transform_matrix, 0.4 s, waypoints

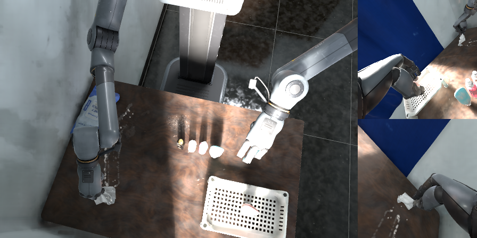R 750 -188 100, 12 -4 -99, 97 22 11, 0, tips 14 39 124, 24 50 125, 6 49 125, -13 48 121. L 542 243 251, 26 -6 -96, -93 25 -26, 30, tips 17 -23 123, 26 -70 124, 6 -70 125, -13 -40 66. Camera 762 92 1019, -33 -8 -94, -23 97 0
right matrix: -0.210 0.970 0.121 0.750 0.976 0.216 -0.039 -0.188 -0.064 0.110 -0.992 0.100; gripper: 0.000; thumb: 0.014 0.039 0.124; index: 0.024 0.050 0.125; middle: 0.006 0.049 0.125; ring: -0.013 0.048 0.121
left matrix: -0.254 -0.933 0.256 0.542 -0.967 0.246 -0.062 0.243 -0.005 -0.263 -0.965 0.251; gripper: 0.030; thumb: 0.017 -0.023 0.123; index: 0.026 -0.070 0.124; middle: 0.006 -0.070 0.125; ring: -0.013 -0.040 0.066

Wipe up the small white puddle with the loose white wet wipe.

right matrix: -0.210 0.970 0.120 0.723 0.976 0.216 -0.039 -0.197 -0.064 0.108 -0.992 0.075; thumb: 0.017 0.047 0.122; index: 0.024 0.046 0.123; middle: 0.006 0.045 0.124
left matrix: -0.253 -0.933 0.256 0.542 -0.967 0.246 -0.062 0.243 -0.005 -0.263 -0.965 0.251; gripper: 0.031; thumb: 0.016 -0.024 0.123; middle: 0.006 -0.070 0.124
